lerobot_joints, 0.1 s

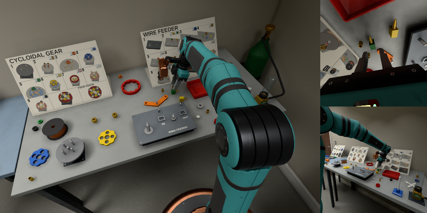R joints 7 6 103 20 74 -102, 698 -3 64, 1 33 -94, -100 2 0, 32. Camera 16 186 734, 64 -10 -76, -22 -97 -6
{"j1.pos": 7.0, "j2.pos": 5.6, "j3.pos": 102.8, "j4.pos": 20.2, "j5.pos": 74.3, "j6.pos": -101.6, "grip.pos": 29}

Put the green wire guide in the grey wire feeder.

{"j1.pos": 6.8, "j2.pos": 6.4, "j3.pos": 104.5, "j4.pos": 20.4, "j5.pos": 72.1, "j6.pos": -102.8, "grip.pos": 29}
